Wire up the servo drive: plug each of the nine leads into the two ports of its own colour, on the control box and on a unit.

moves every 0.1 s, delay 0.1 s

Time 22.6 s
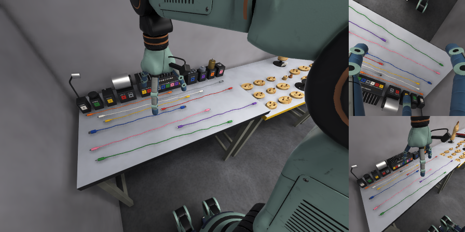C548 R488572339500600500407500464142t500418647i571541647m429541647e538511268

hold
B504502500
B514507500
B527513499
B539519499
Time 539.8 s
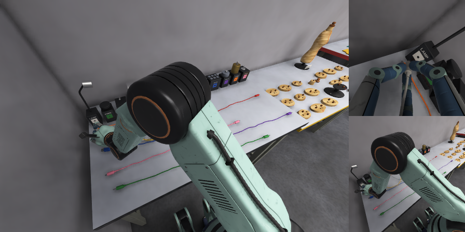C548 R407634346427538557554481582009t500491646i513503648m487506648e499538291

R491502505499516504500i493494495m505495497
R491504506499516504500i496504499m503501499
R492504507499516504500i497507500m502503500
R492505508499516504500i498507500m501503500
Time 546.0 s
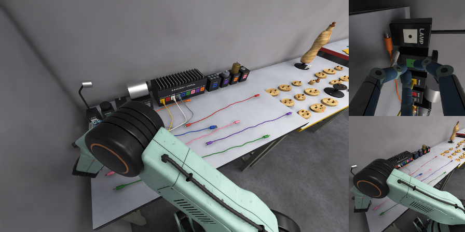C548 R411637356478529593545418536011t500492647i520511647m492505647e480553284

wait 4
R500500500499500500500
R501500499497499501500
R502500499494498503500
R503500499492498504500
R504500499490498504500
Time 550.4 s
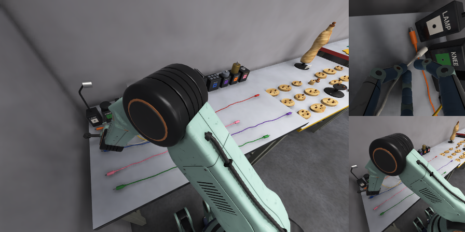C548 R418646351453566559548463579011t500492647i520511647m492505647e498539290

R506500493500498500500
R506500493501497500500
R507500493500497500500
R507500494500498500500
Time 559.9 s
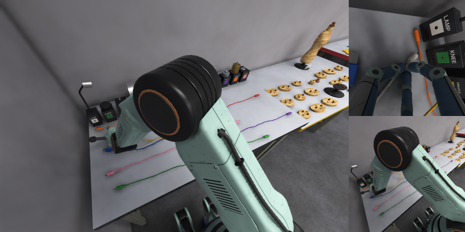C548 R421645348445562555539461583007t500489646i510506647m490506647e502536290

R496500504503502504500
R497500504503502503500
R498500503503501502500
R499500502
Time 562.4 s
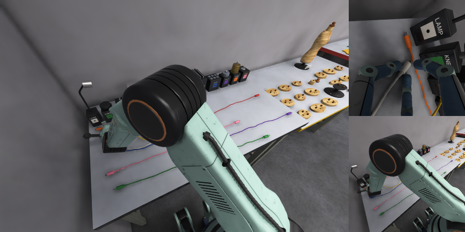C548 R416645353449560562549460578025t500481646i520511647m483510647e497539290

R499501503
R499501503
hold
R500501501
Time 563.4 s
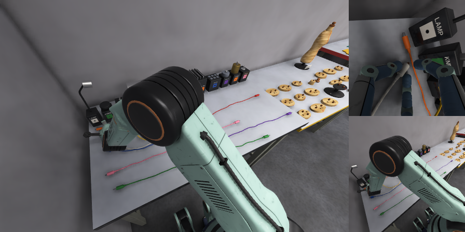C548 R415645354449560562549460578022t500484647i520511647m484509647e496541291

hold
hold
Rm501499499
Rm502499499
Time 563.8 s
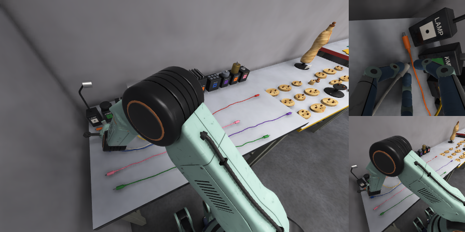C548 R415645354449560562549460578019t500486647i520511647m486508647e496541291

Rt500501500
Rm502498499
Rt500502500
hold
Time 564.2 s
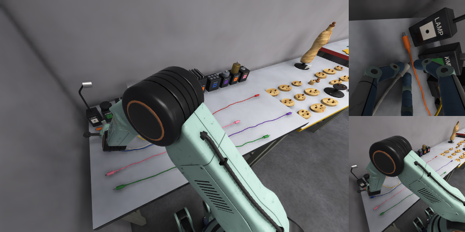C548 R415645354449560562549460578019t500486647i520511647m487508647e496541291

hold
Rt500502499
Rt500501498
R500501500
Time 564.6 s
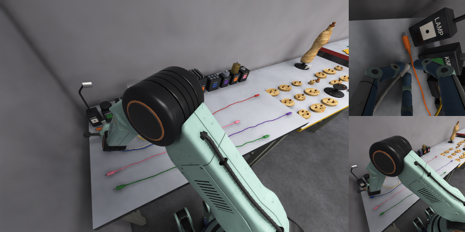C548 R415645354449560562549460578018t500487647i520511647m487508647e496541291

R500502499
hold
hold
hold
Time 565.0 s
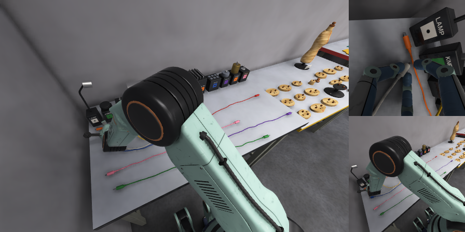C548 R415646354449560562549460578018t500487646i520511647m488508646e496541291

R500500500
R500498500
R499495500
R498493502
R498494506500497499500
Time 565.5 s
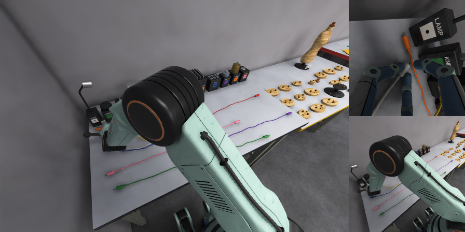C548 R415645354449560562548460578018t500486646i520511647m487508646e496540291

R499496510499494499500
R500497512499493499500
R500497512499494499500
R499498511499495499500
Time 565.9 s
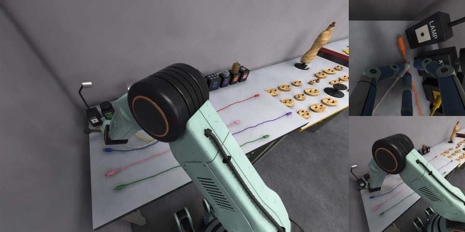C548 R414643357446561558542460581018t500486646i520511647m487508646e499540293

R498499510499495499500
R498500510499495499500
R498500510499496499500
R499502507499498500500
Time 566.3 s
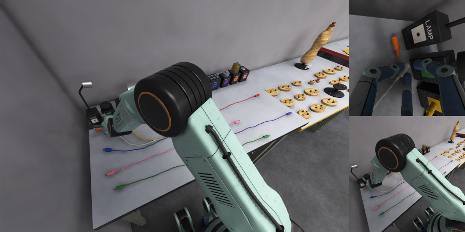C548 R413642362443563553535461585018t500486646i520511647m487508646e500541295

R500504504
R499503503
hold
R500501501
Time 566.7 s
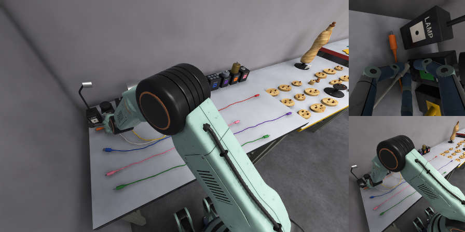C548 R413644364442563551534461586018t500486646i520511647m487508646e500542297

hold
R500500500
hold
hold
R501500499
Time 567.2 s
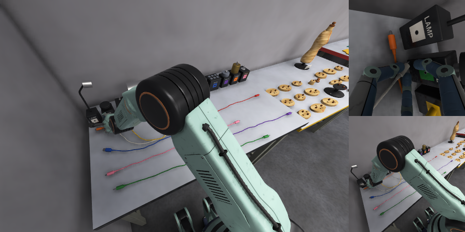C548 R413644365442563551534461586018t500486646i520511647m487508646e500543297

R501500498
R501500498
R501501499
hold
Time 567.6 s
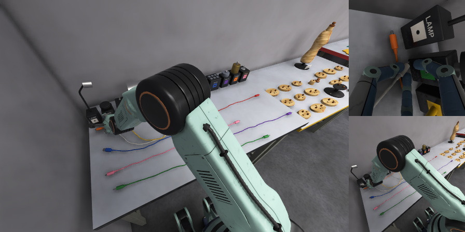C548 R413644364442563551534461586018t500486646i520511647m487508646e500542297

hold
hold
hold
Rt500497500i499499500m497502500
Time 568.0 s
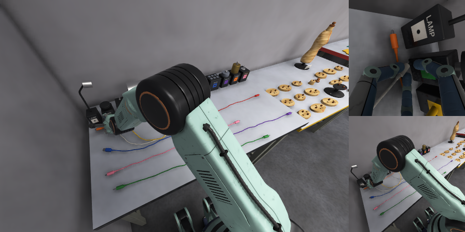C548 R414644364442563551534461586018t500486646i520511647m487508646e500542297

Rt500495500m496502500
Rt500494500m495503500
Rt500498500i499500500m498501500
Rt500501500m501499500
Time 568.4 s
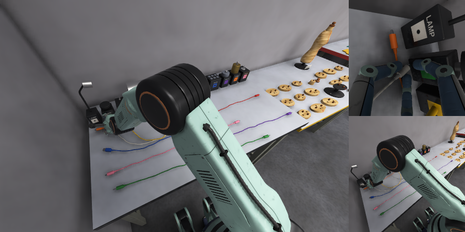C548 R414644364442563551534461586024t500481646i519510647m483510646e500542297

Rt500502501
hold
hold
hold
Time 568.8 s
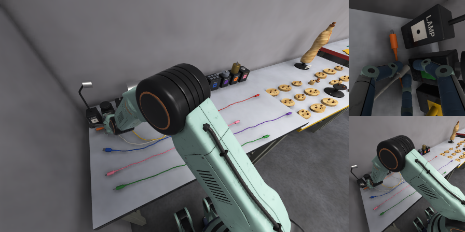C548 R414644364442563551534461586021t500483647i518511647m485509646e500542297

hold
hold
hold
hold
R501500499
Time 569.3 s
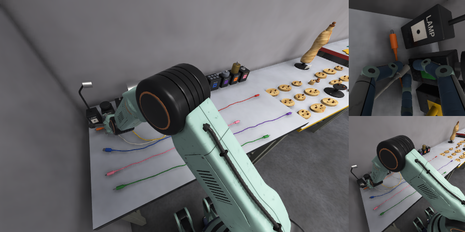C548 R414644364442563551534461586021t500483647i518511647m485509646e500542297

R502500499501500500500
R503500498501501500500
R503500496501501501500
R504500495501502502500
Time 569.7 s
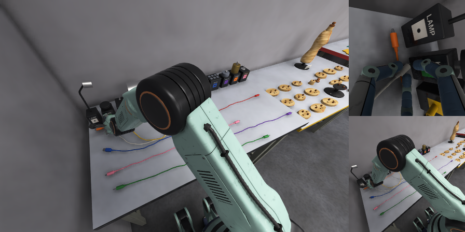C548 R414644363442562552534461585021t500483647i518511647m485509646e500542297

R505500495501503502500
R505502495502504501500
R505502495502504501500
R504503496502504502500
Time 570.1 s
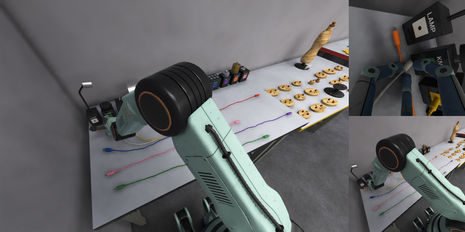C548 R416644361443560556539459583021t500483647i518511647m485509646e500541295

R503502497501504502500
R502502498501503501500
R501501498
R500501499
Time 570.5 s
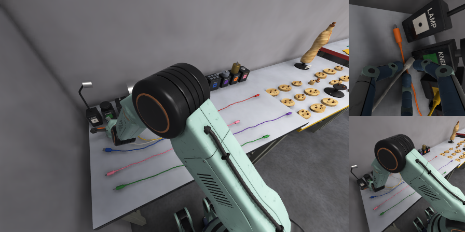C548 R418645360445557560544459580021t500483647i518511647m485509646e499541295

hold
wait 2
Rt500504500i497498500m503498501
hold
Rt500503500m503498500
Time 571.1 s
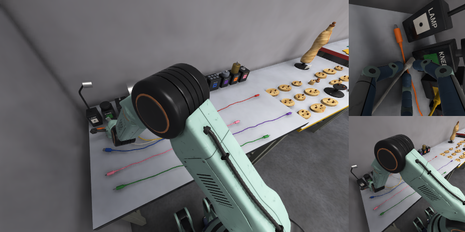C548 R418645360445557560544459580018t500485647i517510647m486508647e499541295

hold
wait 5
R500501500
R499501500
R499502500
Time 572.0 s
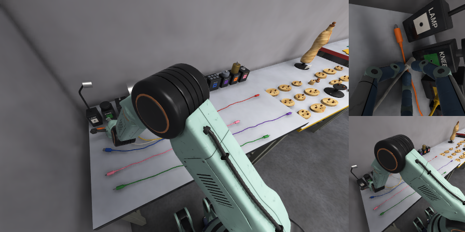C548 R418645360445557560544459580014t500487647i515509647m488507647e499541295

hold
R500501501
hold
hold
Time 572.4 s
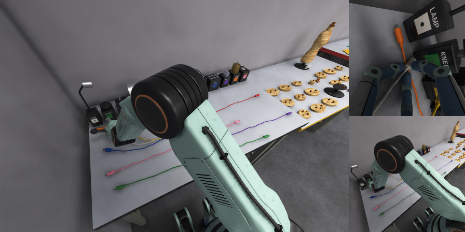C548 R417646360445557560544459580014t500487647i515509647m488507647e498542295

hold
Rt500505500i492495500m505497500
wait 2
Rt500504499m505497499
Rt500506498m507496498
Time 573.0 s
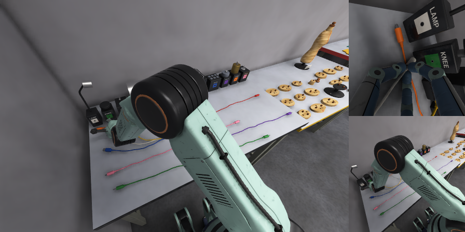C548 R417646360445557560544459580005t500490648i509505647m491506648e498542295

Rt500508497i497499499m509495496
Rt500510496i495498498m510493494
Rt500510494i494497497m511492492
Rt500510494i493497497m510491492
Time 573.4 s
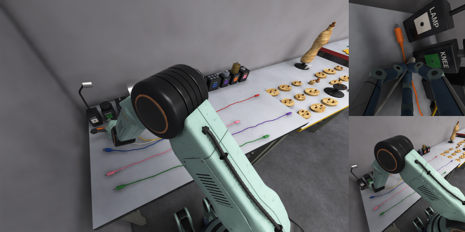C548 R417646360445557560544459580003t500491648i508505647m492506648e498542295

hold
hold
Rt500500499i499498499m502496499
Ri499497498m503494497
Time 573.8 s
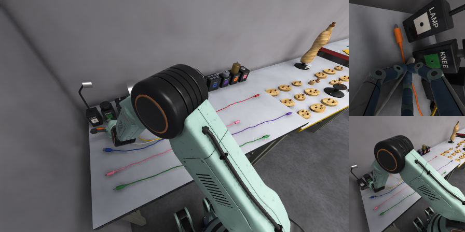C548 R417646360444557560544459580002t500492647i507505647m492506647e498542295

Ri498496498m504493497
Rt500504498i498496497m507492495
Rt500507498i497497498m508492495
Rt500509497i496498498m510492494
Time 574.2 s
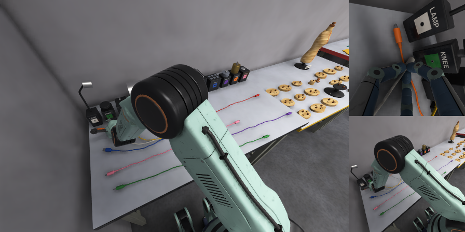C548 R417646360445557560544459580004t500489647i508503646m491504647e498542295

hold
R500499499t500502499i500502501m502499499
R500497499t500503498i501504502m503498498
R500495499500501500500i501506503m504496497
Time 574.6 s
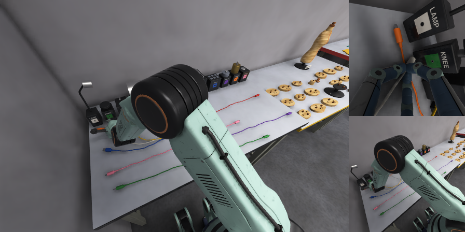C548 R418646360445557560544459580002t500491647i506502646m492505648e499541295

R501493498500502501500t500505497i501503502m506494496
R501491496501504503500t500507496m507493495
R501490495503506505500t500508496i500498499m509491494
R500492494503505504500
